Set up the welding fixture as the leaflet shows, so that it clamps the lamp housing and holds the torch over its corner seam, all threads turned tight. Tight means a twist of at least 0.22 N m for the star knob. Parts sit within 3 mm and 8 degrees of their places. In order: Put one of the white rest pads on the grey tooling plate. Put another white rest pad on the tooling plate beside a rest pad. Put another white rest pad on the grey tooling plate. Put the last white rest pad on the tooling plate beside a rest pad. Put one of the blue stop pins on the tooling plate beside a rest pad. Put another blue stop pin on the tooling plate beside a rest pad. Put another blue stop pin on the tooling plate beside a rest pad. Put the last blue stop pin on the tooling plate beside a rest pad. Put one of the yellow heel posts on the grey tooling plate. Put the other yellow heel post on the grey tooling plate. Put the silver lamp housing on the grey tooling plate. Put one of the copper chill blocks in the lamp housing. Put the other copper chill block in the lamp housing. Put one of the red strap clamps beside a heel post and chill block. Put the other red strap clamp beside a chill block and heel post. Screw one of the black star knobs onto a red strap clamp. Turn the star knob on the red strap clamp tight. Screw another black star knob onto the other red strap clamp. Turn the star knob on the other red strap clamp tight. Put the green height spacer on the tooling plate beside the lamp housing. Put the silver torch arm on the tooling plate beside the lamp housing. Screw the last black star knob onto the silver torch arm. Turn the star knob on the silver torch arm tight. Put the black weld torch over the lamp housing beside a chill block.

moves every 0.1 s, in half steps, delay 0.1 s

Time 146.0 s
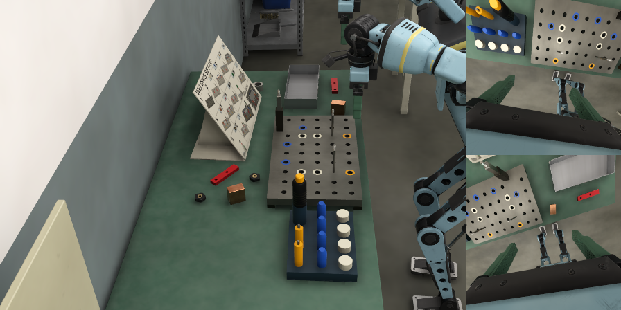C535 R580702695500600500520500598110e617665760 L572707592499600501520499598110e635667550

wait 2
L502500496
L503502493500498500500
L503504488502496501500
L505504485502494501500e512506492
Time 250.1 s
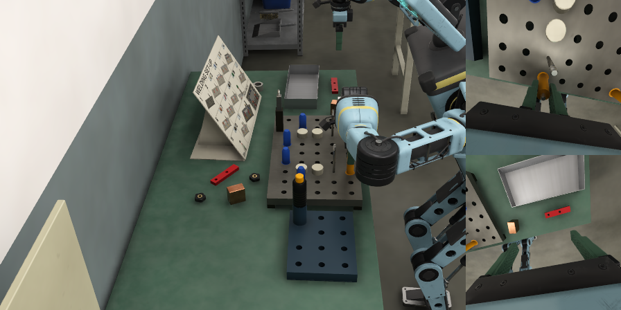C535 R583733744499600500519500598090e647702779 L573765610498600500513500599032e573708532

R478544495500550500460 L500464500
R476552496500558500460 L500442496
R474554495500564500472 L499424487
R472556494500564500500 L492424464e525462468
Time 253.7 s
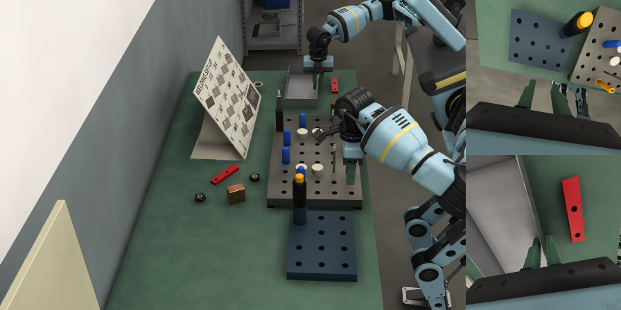C535 R565783753499600500599501485003e637712777 L560730545498600499513502599032e614704495

R500496500
R500480500
R499456502e504484502
R498426499e508476501 Le502494501
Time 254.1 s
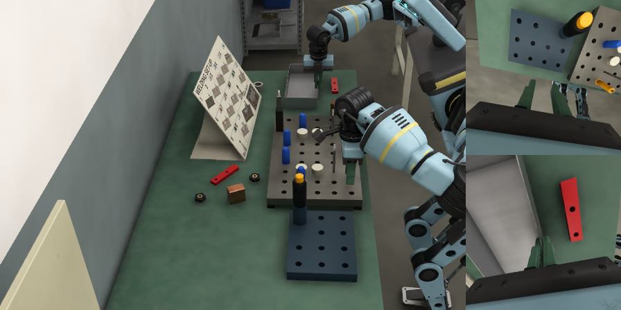C535 R566779753501600500599499485003e637710777 L560730545498600499513502599032e614705496

R499404493
R497406472
R498424446499498502500
R495434423
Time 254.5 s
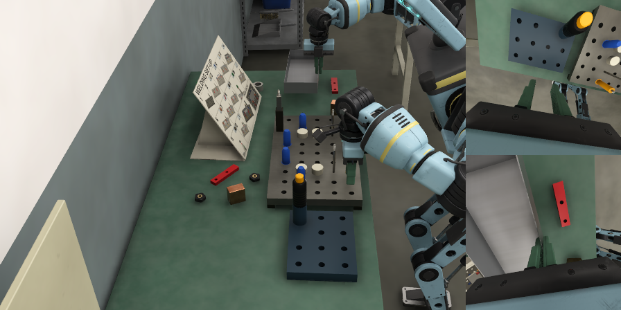C535 R566761747500600500599500485003e637706777 L560730545498600498513502599032e614704495

R492444409 L500500500
R493452403e453470477
R495458399e451468476
R495462399501498503500e444470468
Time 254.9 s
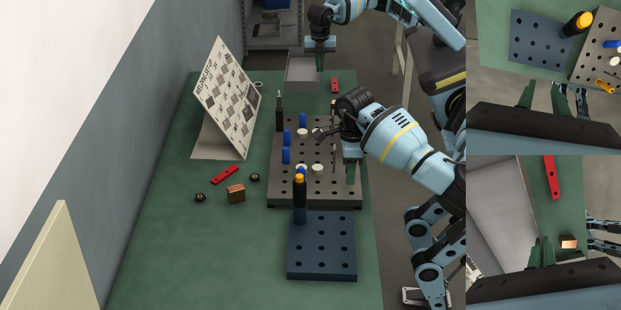C535 R564750726500600500599500485003e626700772 L560730545498600498513502599032e614704495

R495466399e442468463
R495468397499498502500e442468459
R495470397
R496472395
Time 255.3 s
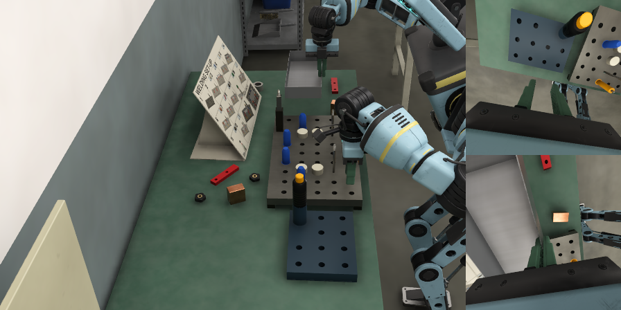C535 R563744704501600500599499486003e612693763 L560730545498600498513502599032e614704495

R494474396
R494476396499498502500e442474435
R495478397e448470431
R494480395500498504500e450472425
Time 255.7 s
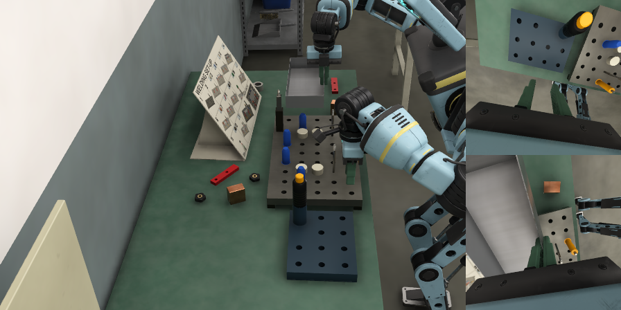C535 R562739681501600500599499487003e599687748 L560730545498600498513502599032e614704495

R494484395e453476420
R494488395e457478415
R495490393499498502500
R494496395
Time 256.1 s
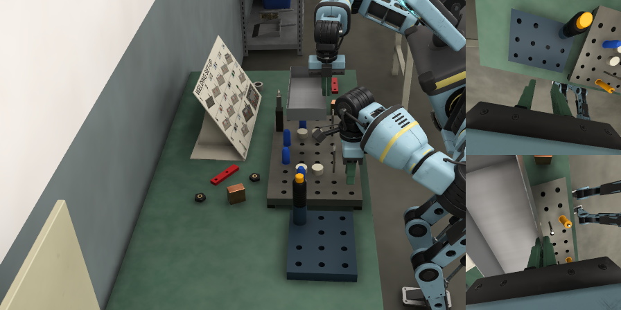C535 R561737657501600500599499488003e588683729 L560730545498600498513502599032e614704495

R495504399
R497520409
R497538429
R496562459e486522463
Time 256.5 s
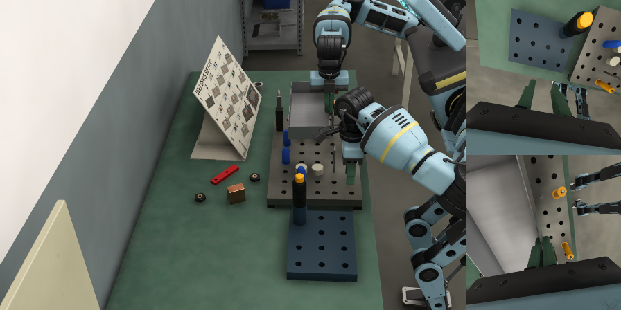C535 R561742637501600500599499488003e582686711 L560730545498600499513502599032e614704495

R497574488
R498566504
R500550504
R501524503
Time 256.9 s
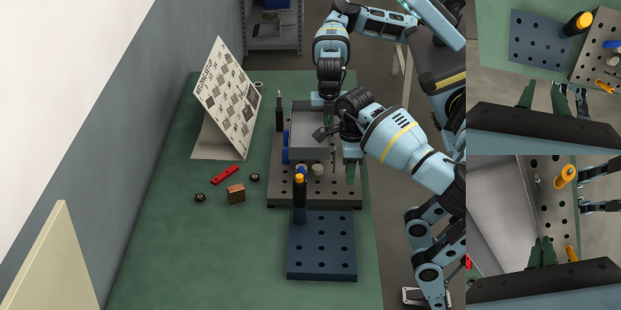C535 R560757635501600500599499488003e580692709 L560730545498600499513502599032e614704495

R500506500501498503500
hold
hold
hold
R501496503500500504500
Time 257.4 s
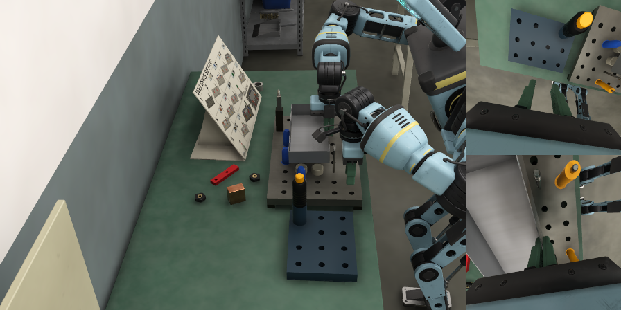C535 R560758635501600500599499489003e580693709 L560730545498600499513502599032e614704495

R501498503499500506500
R500502500
R500506500
R500508500
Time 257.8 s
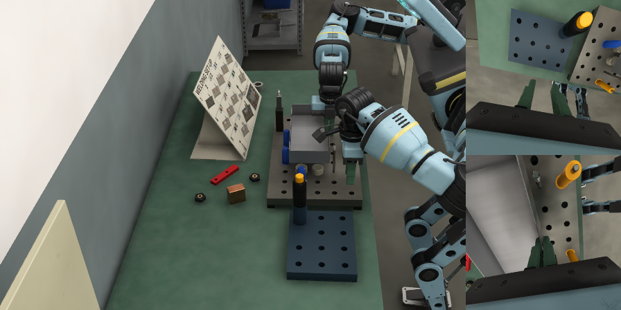C535 R560759636499600500599501489003e580693710 L560730545498600499513502599032e614704495

R500506500
R500506500
R500506500
R500508500
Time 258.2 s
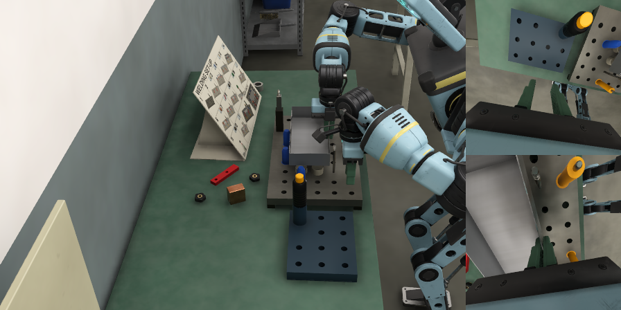C535 R560761636499600500599501489003e580694710 L560730545498600499513502599032e614704495

R500508500
R500494500
hold
hold
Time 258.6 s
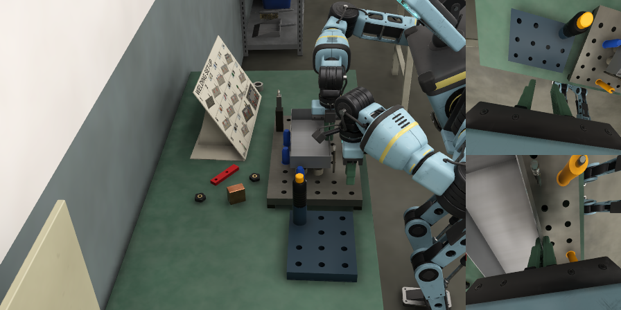C535 R561762636499600500599501489002e580695710 L560730545498600499513502599032e614704495

hold
hold
R500496500
R499494502
R499488502
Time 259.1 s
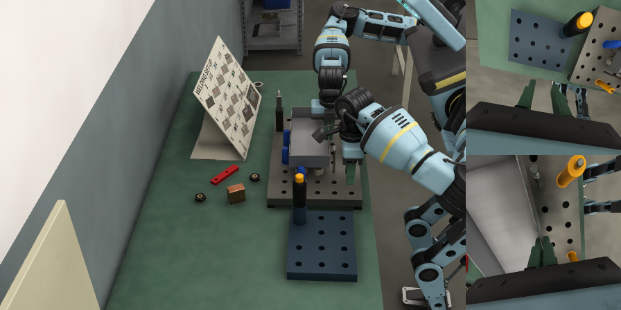C535 R560761635499600499599501489003e579694710 L560730545498600499513502599032e614704495

R500484500
R500482500
R500482500
hold
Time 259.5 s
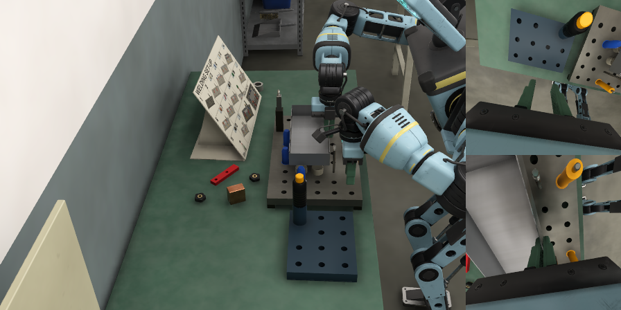C535 R560759636499600500599501489003e580693710 L560730545498600499513502599032e614704495

R498494499
hold
R501496498502500501500
hold
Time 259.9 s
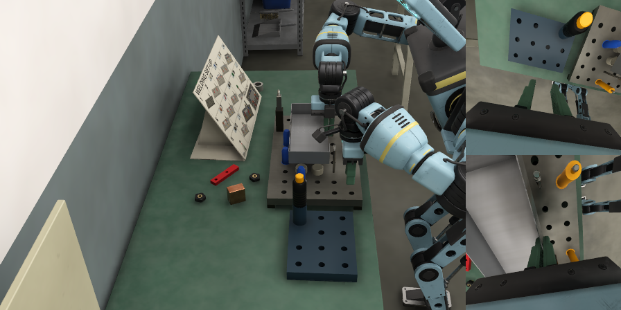C535 R560758636499600500599501489003e580693709 L560730545498600499513502599032e614704495

R500496500
hold
R499498502499500502500
R500500500
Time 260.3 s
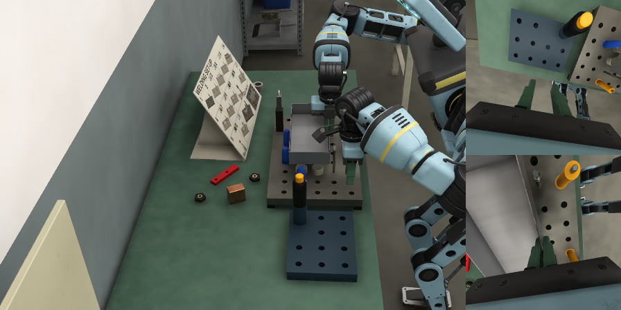C535 R560758636500600500599500489003e580693710 L560730545498600499513502599032e614704495

R500504500
R500506500
R500508500
R500508500
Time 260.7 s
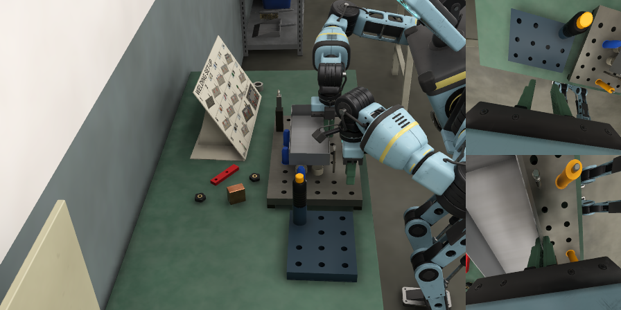C535 R560760636500600500599500489003e580694710 L560730545498600499513502599032e614704495

R500508500
R500506500
R500508500
R500508500
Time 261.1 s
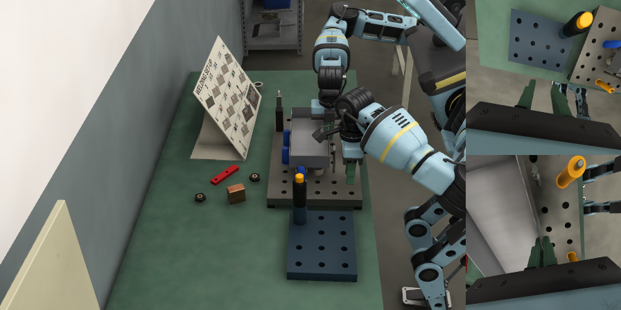C535 R560762636500600500599500489003e579695709 L560730545498600499513502599032e614704495

R500508500
R500508500
R500508500
R499506502
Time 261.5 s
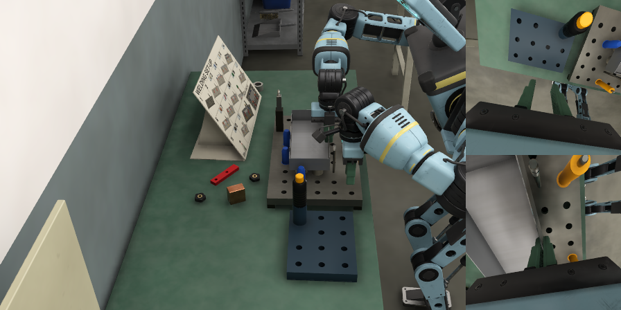C535 R560765635500600500599500489003e579697709 L560730545498600499513502599032e614704495

R499506502
R500508500
R500508500
R500506500
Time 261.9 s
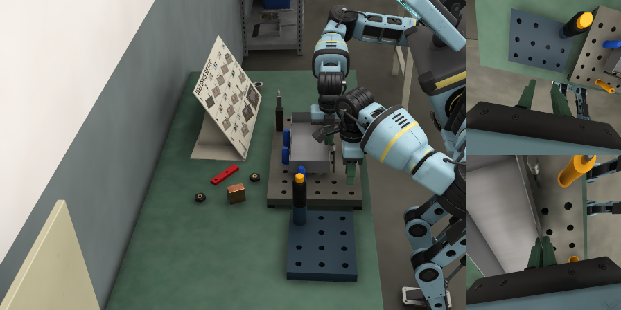C535 R560767635500600500599500489003e579698709 L560730545498600499513502599032e614704495

hold
hold
hold
R499502502503500499516
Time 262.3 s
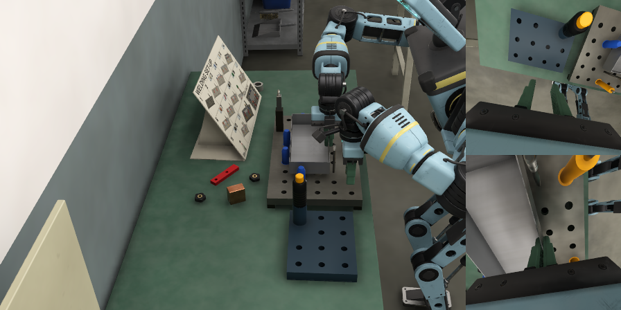C535 R560768635499600499599501489003e579698710 L560730545498600499513502599032e614704495

hold
hold
hold
R500496500
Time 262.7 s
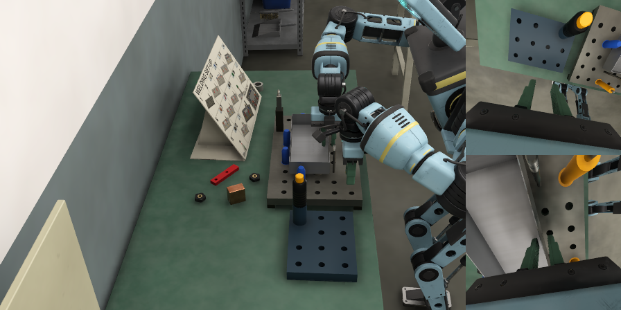C535 R560768636500600499599500489019e579699709 L560730545498600499513502599032e614704495

R500480500
R500458500
R501432503
R504416515500502500500
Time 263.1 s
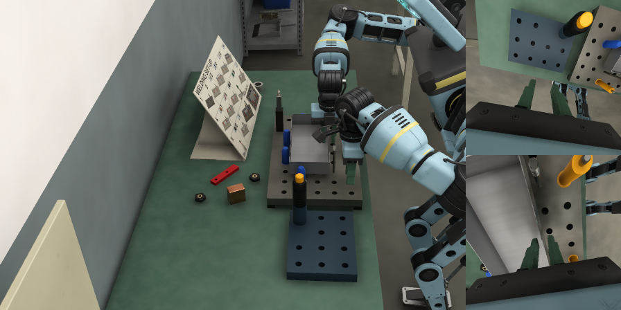C535 R560763636499600500599500489019e579696710 L560730545498600499513502599032e614704495

R512424542500506500500e521452542
R519444570500508500500
R521468590501508498500
R523488600501510498540
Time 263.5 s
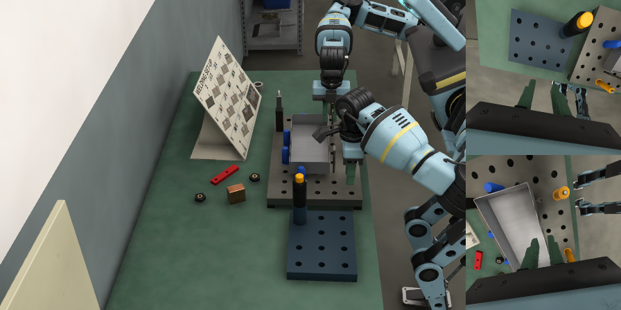C535 R563747647499600500599501485019e585686724 L560730545498600499513502599032e614704495

R525504601501510498540
R525514601501510498540
R525522601501512498538e553512592
R527528597501510498500e556514582
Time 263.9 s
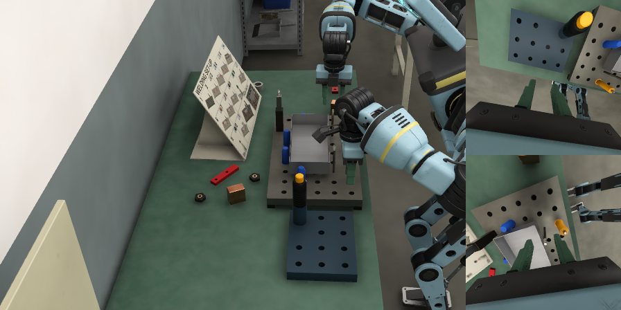C535 R569748669500600500597500477056e596689745 L560730545498600499513502599032e614704495

R526530595502510501500
R524534594502510501500
R522540593501510498500
R521544590501510498500
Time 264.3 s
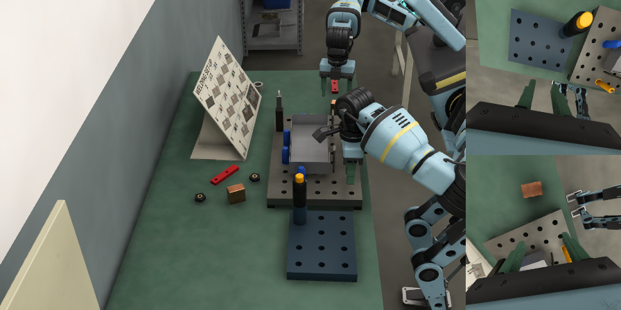C535 R574755690500600500595500469072e610695761 L560730545498600499513502599032e614704495

R521550586503508499500e566534553
R519554574502506501500e560528542
R513548550500506500500
R507538527
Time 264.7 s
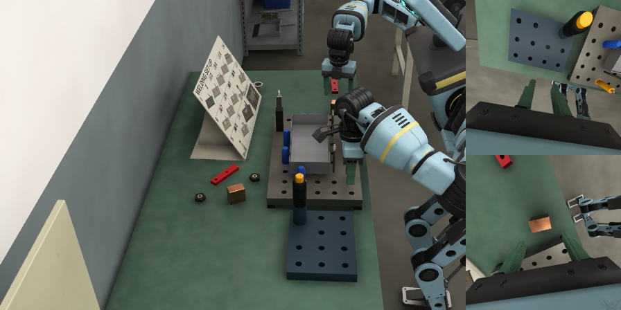C535 R579767708500600500593500464072e622702771 L560730545498600499513502599032e614704495

R502520510
hold
hold
hold
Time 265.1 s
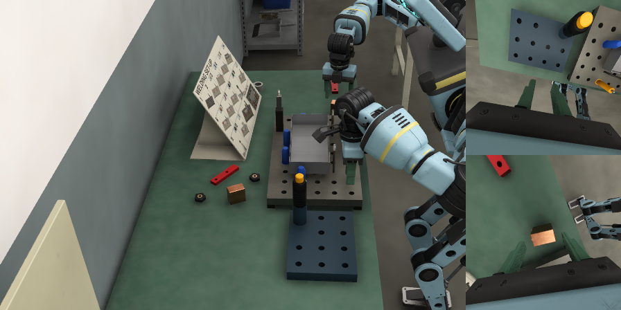C535 R579770710500600500593500463072e623703772 L560730545498600499513502599032e614704495

R500502500
R497508501499498502500
R497516501499496502500
R498520499
R500520500500498500500
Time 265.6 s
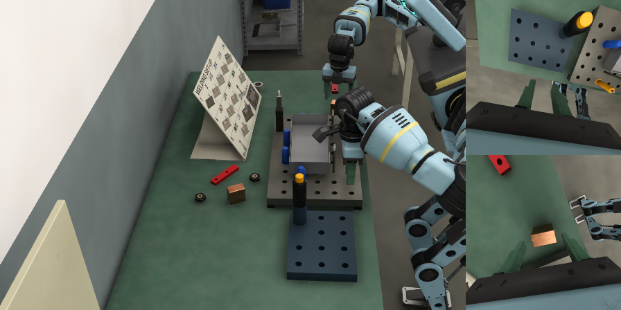C535 R579773710499600500593501465072e623705772 L560730545498600499513502599032e614704495

R500514500
R500508500500500500468
hold
hold
